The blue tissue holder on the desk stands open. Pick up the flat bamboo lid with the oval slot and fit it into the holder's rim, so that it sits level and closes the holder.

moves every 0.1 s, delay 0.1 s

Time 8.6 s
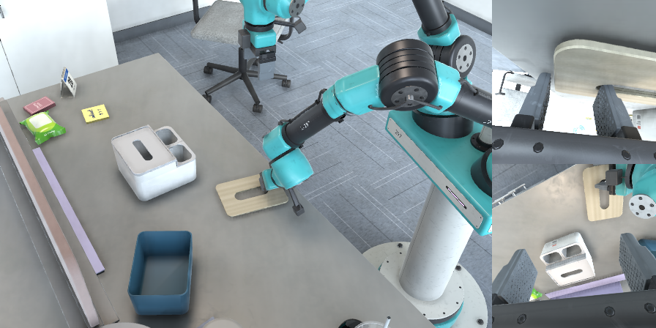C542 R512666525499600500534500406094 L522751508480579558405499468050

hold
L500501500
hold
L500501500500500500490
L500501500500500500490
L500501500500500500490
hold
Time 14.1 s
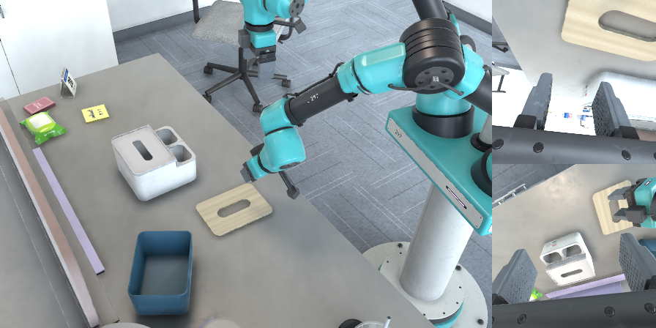C542 R512666525499600500534500406094 L508729495464582545422499438061

L497503495496490497500
L498503494496488496500
L497503494496487496500
L497504493496487496500
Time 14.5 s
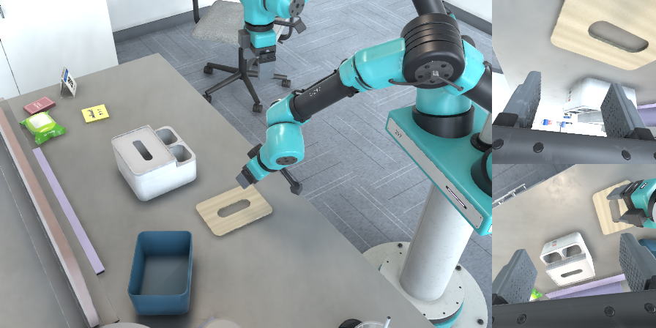C542 R512666525499600500534500406094 L506730492462586533434500425069

L497504493497488496500
L497504493497488496500
L497504494497487496500
L497504494497487496500
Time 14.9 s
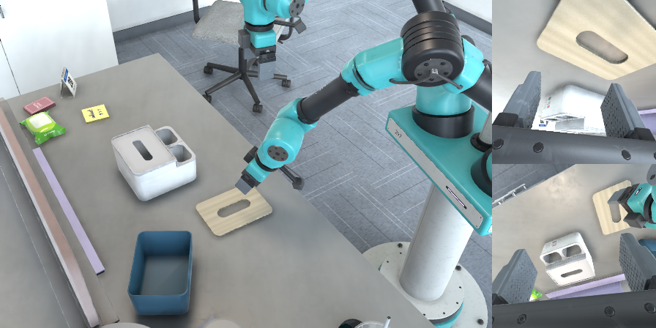C542 R512666525499600500534500406094 L505732489462590522449500414069

L497505493497485495500
L497506492497484494500
L496506491498483494500
L496507491498483493500
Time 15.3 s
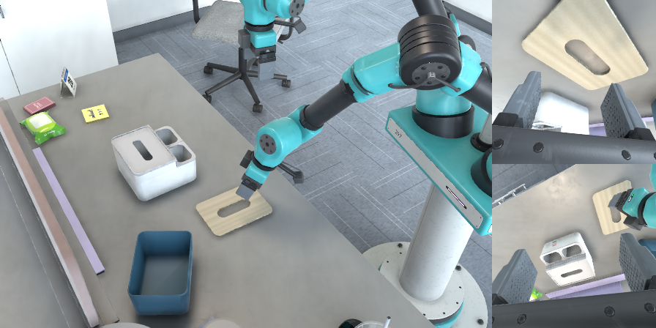C542 R512666525499600500534500406094 L504735486467594510471500404069

L497507492498483493500
L497508493499483493500
L497508492499483493500
L497508493500484493500
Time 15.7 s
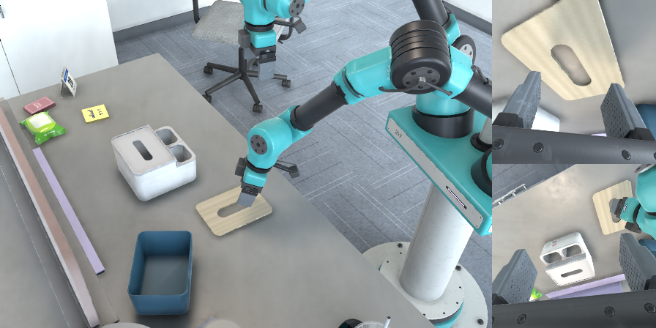C542 R512666525499600500534500406094 L503738482476597501497500400069

L498509493500485493500
L498509493500485493500
L498510494501485494500
L498509495501486494500
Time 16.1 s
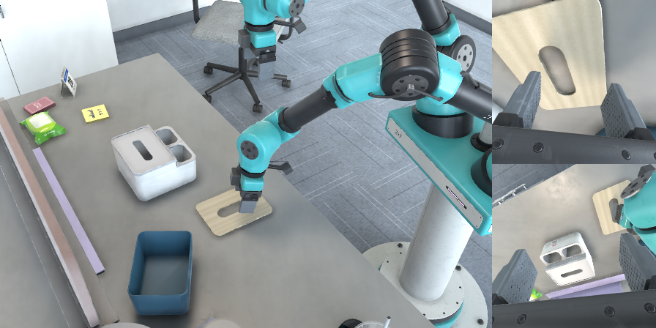C542 R512666525499600500534500406094 L502742479486599498520501402069

L498509495501487494500
L497509495501488495500
L498509495501489496500
L498508497502489496500
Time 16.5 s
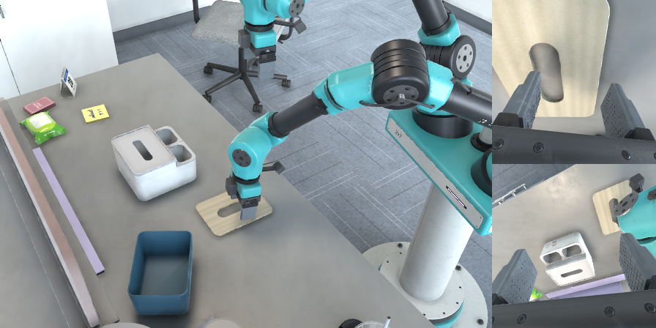C542 R512666525499600500534500406094 L501746477494600498537500407069

L498506497502490496500
L499506497501492497500
L499505497501494498500
L500505498501495498500
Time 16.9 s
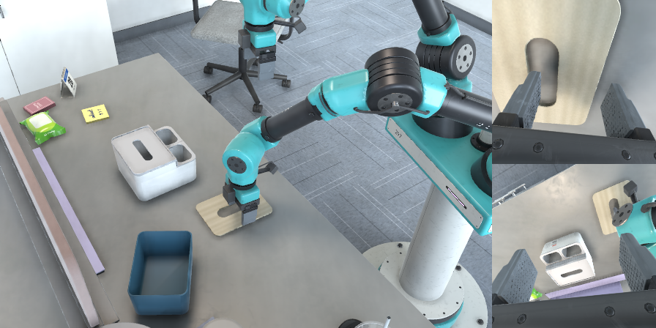C542 R512666525499600500534500406094 L501748476498600499547500412069

L500503499
L500502499501498499500
hold
L500501500500500500500
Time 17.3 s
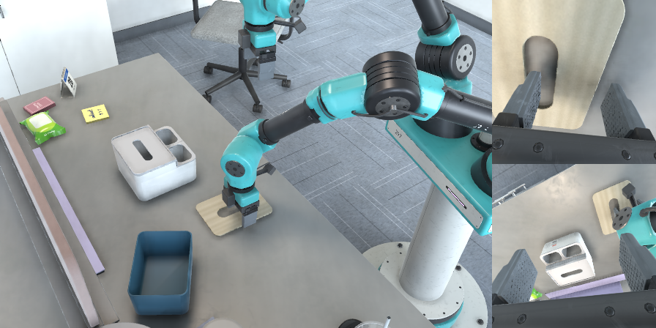C542 R512666525499600500534500406094 L501749476500600501550501413069

hold
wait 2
L500501500
L500503499
L500505499
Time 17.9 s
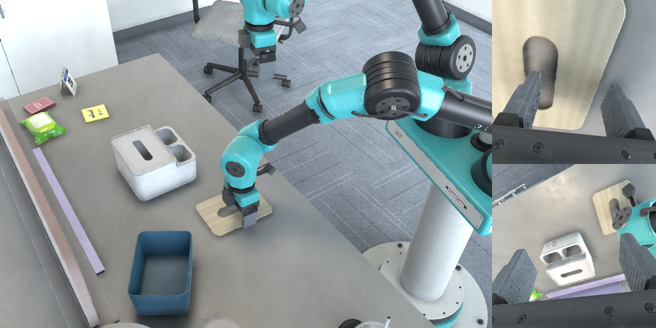C542 R512666525499600500534500406094 L501750476500600501550501413069

L500506499
L500505499
L500504499
L500503500
